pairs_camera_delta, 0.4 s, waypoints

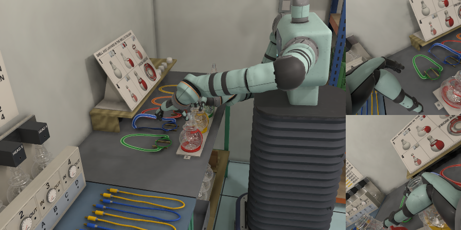R 77 -36 1446, -57 47 -67, -81 -25 52, 23, tips 13 -9 104, 17 29 61, 5 26 61. L 2 10 1215, 20 61 77, 96 4 -28, 81, tips 12 9 104, 20 -87 105, 6 -88 105. Base. Camera 1596, -5 -88 -47

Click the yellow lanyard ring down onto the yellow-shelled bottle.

R: position x=+0 y=+8 z=+5 rotation rx=+0.0 ry=+0.0 rz=-0.1 grip=+1 thumb thumb_x=+0 thumb_y=+0 thumb_z=+0 index index_x=+0 index_y=+1 index_z=-3 middle middle_x=+0 middle_y=+2 middle_z=-4 | L: position x=+0 y=+0 z=+0 thumb thumb_x=+0 thumb_y=+0 thumb_z=+0 middle middle_x=+0 middle_y=-1 middle_z=+0 | base forward=+0 left=+0 turn_left=+0.0
